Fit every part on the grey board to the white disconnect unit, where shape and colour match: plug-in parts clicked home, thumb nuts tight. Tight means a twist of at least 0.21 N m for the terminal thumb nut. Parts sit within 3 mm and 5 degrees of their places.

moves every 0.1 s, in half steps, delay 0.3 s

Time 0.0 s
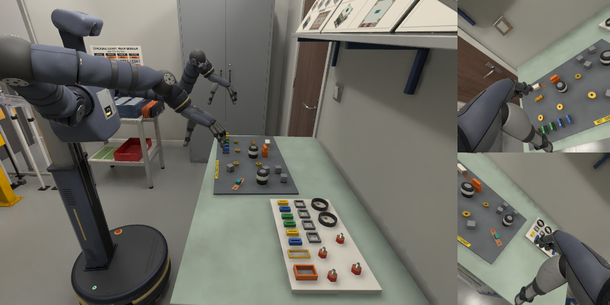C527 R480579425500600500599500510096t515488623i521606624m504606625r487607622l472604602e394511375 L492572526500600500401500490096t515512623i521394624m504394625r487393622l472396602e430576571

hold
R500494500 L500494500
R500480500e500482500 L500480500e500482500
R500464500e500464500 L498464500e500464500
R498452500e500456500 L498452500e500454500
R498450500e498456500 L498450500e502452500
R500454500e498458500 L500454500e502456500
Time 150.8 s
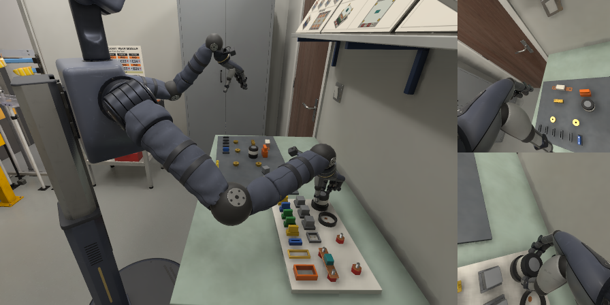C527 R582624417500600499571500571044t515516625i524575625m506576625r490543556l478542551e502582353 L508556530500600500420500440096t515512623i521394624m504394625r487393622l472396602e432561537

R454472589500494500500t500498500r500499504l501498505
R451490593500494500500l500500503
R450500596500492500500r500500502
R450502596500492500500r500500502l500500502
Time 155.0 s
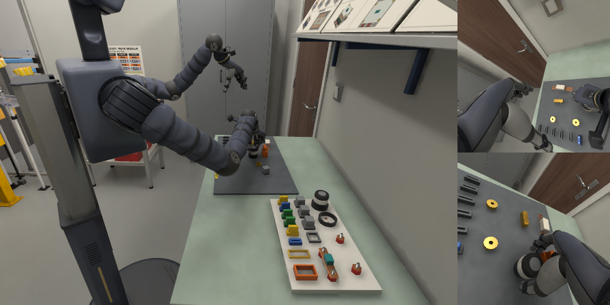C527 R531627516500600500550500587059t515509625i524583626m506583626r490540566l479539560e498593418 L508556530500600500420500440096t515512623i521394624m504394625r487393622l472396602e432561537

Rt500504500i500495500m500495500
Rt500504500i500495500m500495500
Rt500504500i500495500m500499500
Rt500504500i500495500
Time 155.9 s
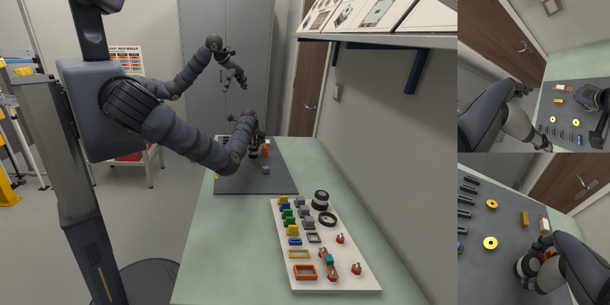C527 R531627516500600500550500587043t515516624i524574625m506575625r490540566l479539559e498593418 L508556531500600500420500440096t515512623i521394624m504394625r487393622l472396602e432561537

Rr500500497l501500498
Rl500500498
Rr500500497l500500498
R500488500
R500468500r500501497l500501498
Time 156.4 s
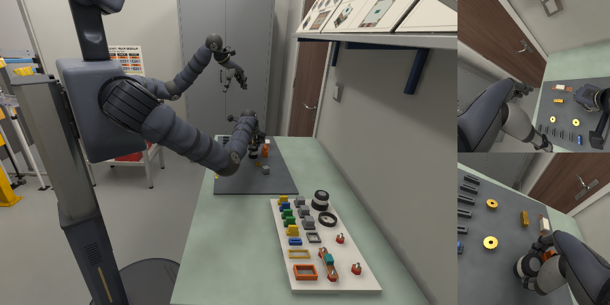C527 R531627516500600500550500587041t515517624i524573625m506574625r490540562l479540556e498593418 L508556531500600500420500440096t515512623i521394624m504394625r487393622l472396602e432561537

R500452500
R498450500
R498462500r499501498l500501498
R500480500
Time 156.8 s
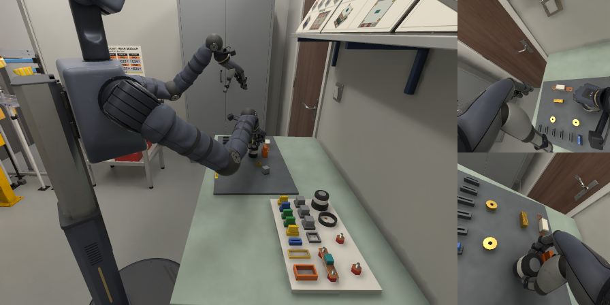C527 R531625515500600500550500587041t515517624i524573625m506574626r490540559l479540553e499592418 L508557531500600500420500440096t515512623i521394624m504394625r487393622l472396602e432561537

hold
hold
R509496476500502500500
R521492451500506500500e516504458
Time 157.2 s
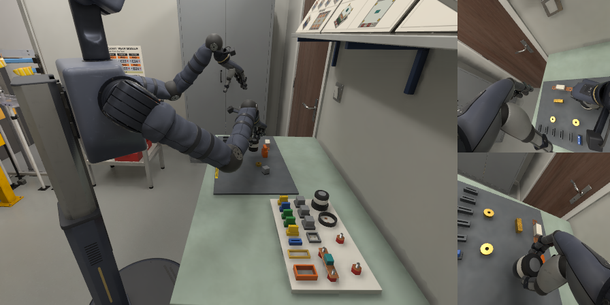C527 R531617516500600500550500587041t515517624i524573625m506574626r490542556l478541551e501590419 L508556530500600500420500440096t515512623i521394624m504394625r487393622l472396602e432561537

R530488427500510500500e521506439
R537486411500512498500
R542488404498512500500
R542486404498512500500
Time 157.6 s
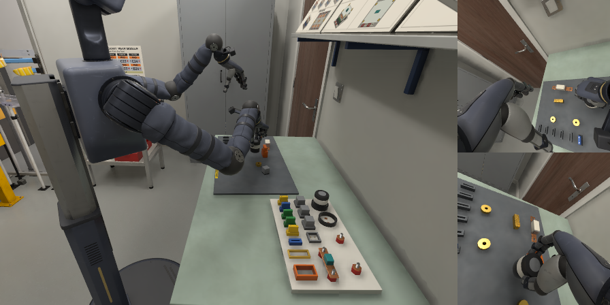C527 R534617510500600500552500586041t515517624i524573625m506574626r490542556l478542551e502590415 L508557531500600500420500440096t515512623i521394624m504394625r487393622l472396602e432561537

R540486404498512500500
R541486406500512500500
R543486406500512498500
R542486404498512500500
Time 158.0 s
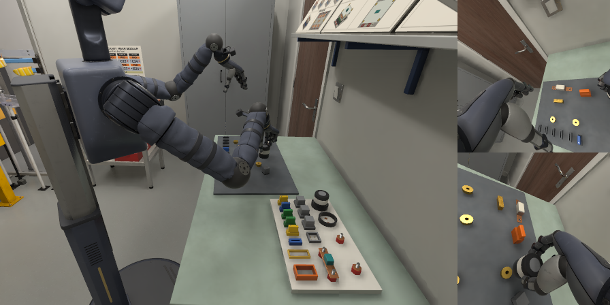C527 R543614490500600500559500580041t515517624i524573625m506574626r490542556l478542551e505592398 L508556530500600500420500440096t515512623i521394624m504394625r487393622l472396602e432561537

R542486404498512500500
R541486406498512500500
R541488406498512500500
R541486406498512500500
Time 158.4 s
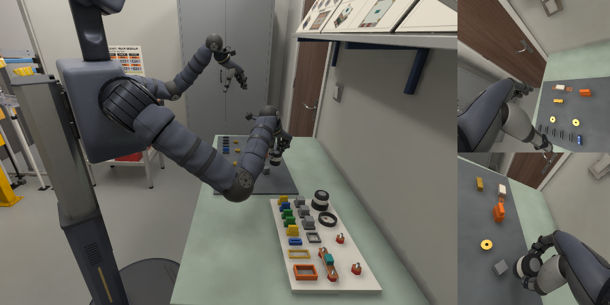C527 R552612469501600499567500575041t515517624i524573625m506574626r490542556l478542551e506591382 L508556530500600500420500440096t515512623i521394624m504394625r487393622l472396602e432561537

R540486404500512498500
R542486404500512498500
R542486404498512500500
R543486406498512500500
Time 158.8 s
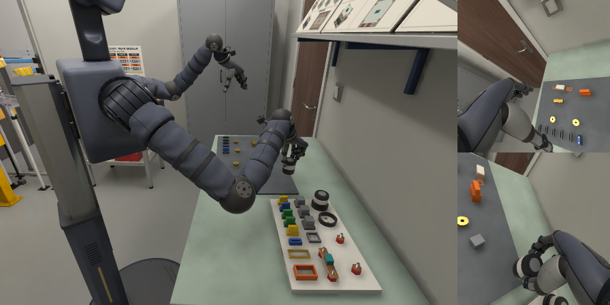C527 R561609448500600498573501568041t515517624i524573625m506574626r490542556l478542551e506587367 L508557530500600500420500440096t515512623i521394624m504394625r487393622l472396602e432561537

R541486406498512500500
R541488406498514500500
R539498409500512498500
R538514413500512498500
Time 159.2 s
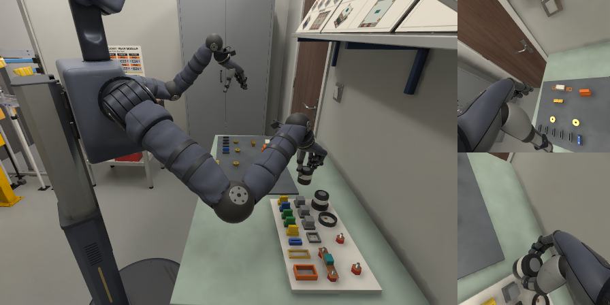C527 R571606427501600498579501561041t515517624i524573625m506574626r490542556l478542551e503581353 L508556530500600500420500440096t515512623i521394624m504394625r487393622l472396602e432561537

R530538427498510500500
R522558447498506500500
R513562471498504500500
R506550489
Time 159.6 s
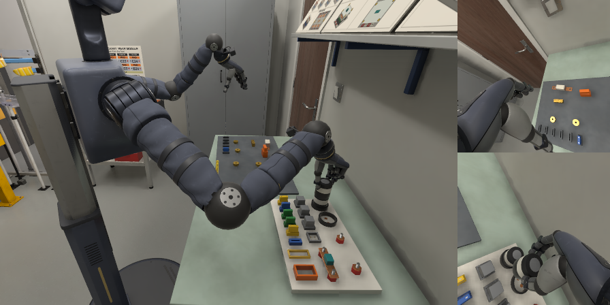C527 R580607407501600497585500553041t515517624i524573625m506574626r490542556l478542551e500576344 L508556530500600500420500440096t515512623i521394624m504394625r487393622l472396602e432561537

R501526496
hold
hold
hold
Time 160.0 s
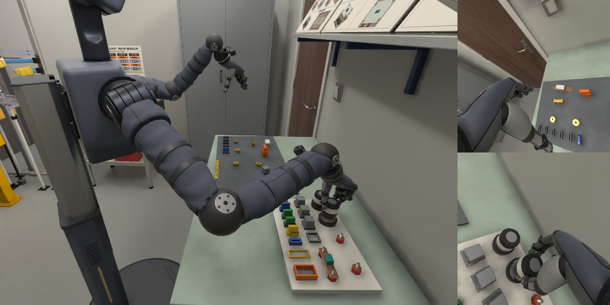C527 R583620399500600497586502550041t515517624i524573625m506574626r490542556l478542551e497579342 L508557530500600500420500440096t515512623i521394624m504394625r487393622l472396602e432561537

hold
hold
R496500503500500498500
R495500503499500496500
R496504503
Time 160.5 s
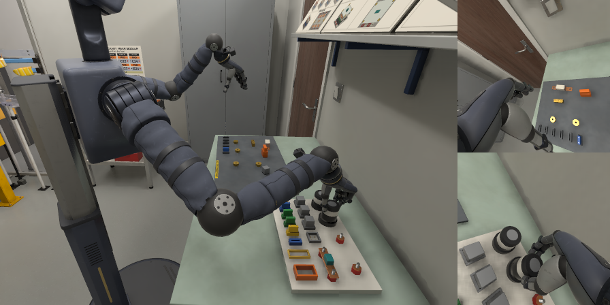C527 R583620399500600496586502550041t515517624i524573625m506574626r490542556l478542551e497579342 L508557530500600500420500440096t515512623i521394624m504394625r487393622l472396602e432561537

R498508502
hold
R500502500
hold
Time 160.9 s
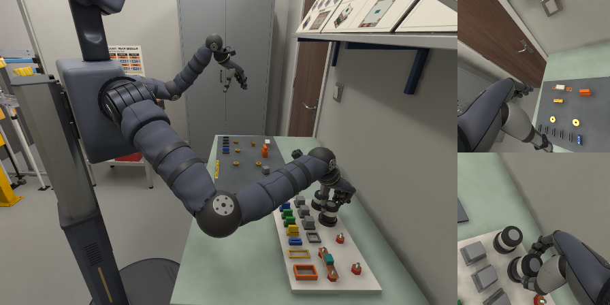C527 R583622399502600496586500550041t515517624i524573625m506574626r490542556l478542551e496579342 L508556530500600500420500440096t515512623i521394624m504394625r487393622l472396602e432561537

hold
R498496500
hold
R498496500
hold
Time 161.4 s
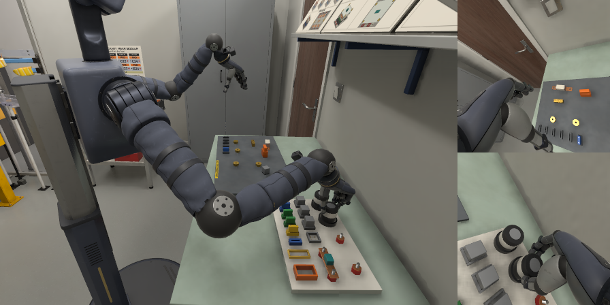C527 R583623399502600496586500550041t515517624i524573625m506574626r490542556l478542551e496580342 L508556530500600500420500440096t515512623i521394624m504394625r487393622l472396602e432561537

R498496500
hold
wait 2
R498506500t501527494i499488498m499486495r500501500
R498516500t502535489i499484496m499482493
